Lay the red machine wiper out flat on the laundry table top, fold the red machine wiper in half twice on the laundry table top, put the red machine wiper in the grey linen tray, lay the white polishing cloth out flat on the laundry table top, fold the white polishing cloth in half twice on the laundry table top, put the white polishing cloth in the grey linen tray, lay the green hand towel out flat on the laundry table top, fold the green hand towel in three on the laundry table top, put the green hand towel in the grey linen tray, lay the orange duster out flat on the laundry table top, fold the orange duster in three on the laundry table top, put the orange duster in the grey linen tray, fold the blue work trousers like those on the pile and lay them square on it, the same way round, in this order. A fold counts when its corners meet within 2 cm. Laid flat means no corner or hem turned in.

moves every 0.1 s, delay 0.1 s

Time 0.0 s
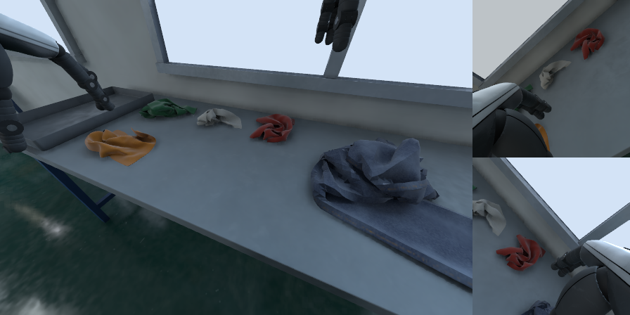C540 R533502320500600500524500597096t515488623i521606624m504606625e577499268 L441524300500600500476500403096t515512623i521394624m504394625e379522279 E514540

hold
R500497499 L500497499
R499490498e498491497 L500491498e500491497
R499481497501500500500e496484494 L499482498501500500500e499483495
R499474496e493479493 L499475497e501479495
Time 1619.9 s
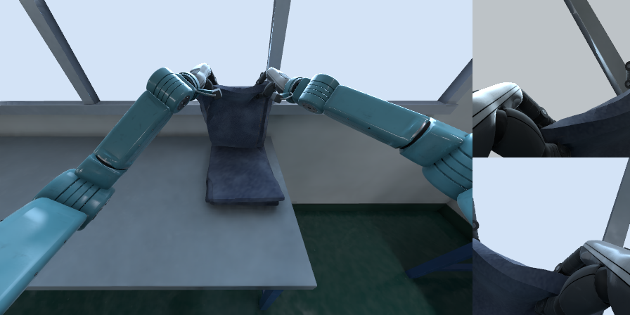C540 R517545385447566553493434575013t514537626i523558628m504572624e596544292 L483542383532569565508566425006t516470625i521448626m503450626e421566295 E500540

R502511475e516510490 L502512475e490512492
R502511477 L502511477e492512492
R502507486 L501507485e496508495
R501502495 Le498503498
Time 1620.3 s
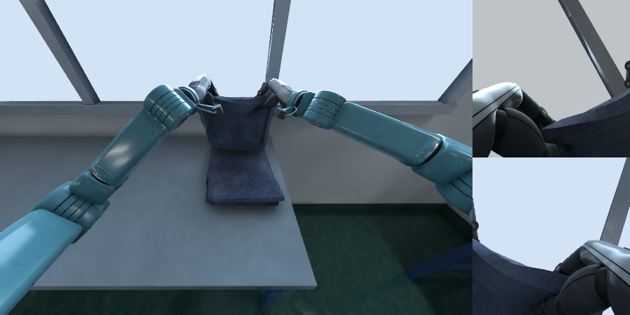C540 R518550377447566553493434575013t514537626i523558628m504572624e601547289 L484547375532569565508566425006t516470625i521448626m503450626e418570292 E500540

hold
L500499500
R500499499
hold
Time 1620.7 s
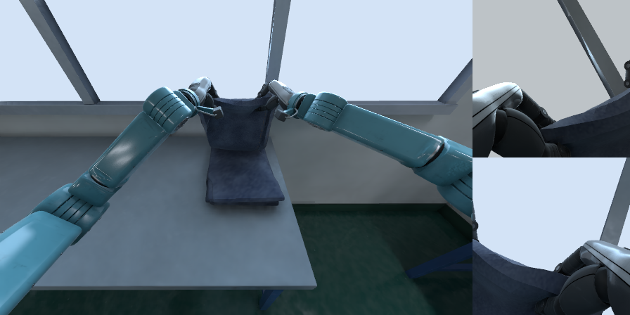C540 R518550377447566553493434575013t514537626i523558628m504572624e602548289 L484547374532569564507566425006t516470625i521448626m503450626e418571292 E500540

hold
L500499499
hold
hold
L500499499
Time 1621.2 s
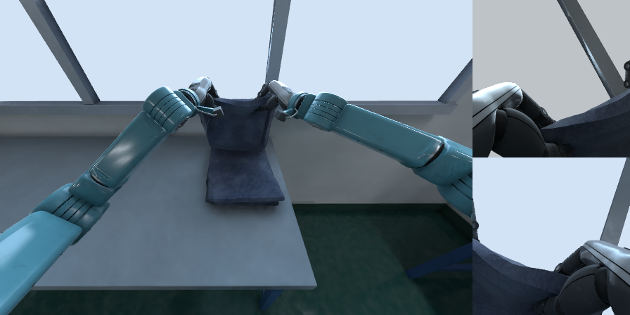C540 R518550377447566553493434575013t514537626i523558628m504572624e602548289 L484547374532569564507566425006t516470625i521448626m503450626e418571292 E500540

hold
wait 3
R501505492501500500500 L501505492501500500500
R502510486502500500500 L502511485502500500500
R503514483503500499500 L502514482503500500500
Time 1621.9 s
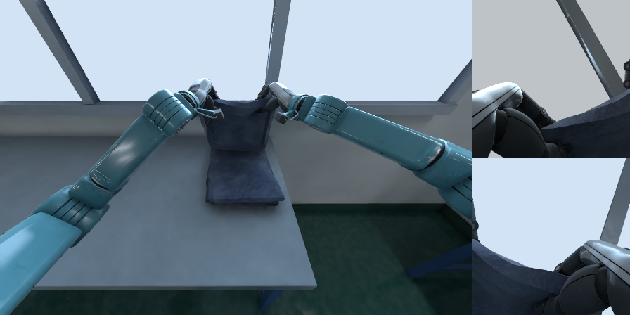C540 R518552374447565554493433574013t514537626i523558628m504572624e603551287 L484549371532569565507567426006t516470625i521448626m503450626e417573290 E500540

R502513483503500500500 L502514482503500500500
R501514483503500500500 L502514482503500500500
R501514484 L503514481
R502514484502500500500 L502514481502500500500
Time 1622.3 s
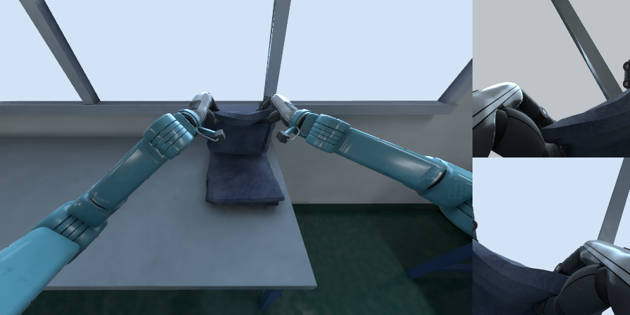C540 R519558368447564557493430572013t514537626i523558628m504572624e606558283 L485555364532566568508570429006t516470625i521448626m503450626e416580285 E500540

R502514484503499500500 L501514482503500500500e493512489
R502518483505499500500 L501518482504500500500
R503522482506500500500 L501521482505500501500
R503523482506500500500e505523483 L501523481506500501500
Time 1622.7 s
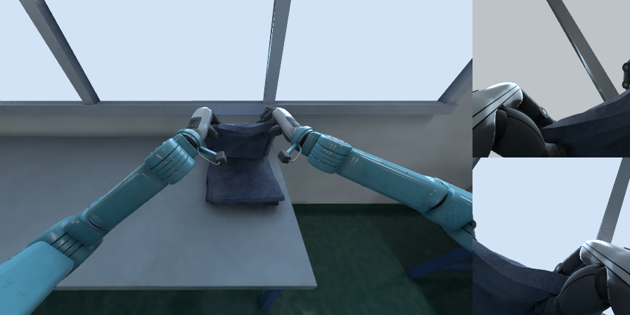C540 R520564362447560559493427568013t514537626i523558628m504572624e608564279 L486562357532563571508573432006t516470625i521448626m503450626e413585281 E500540

R502521482507500500500e504522483 L502523481507500500500
R502521482507500500500 L502523481507500500500
R502521483506500500500 L502523482506500500500
R502520486506500500500 L502522484506500500500
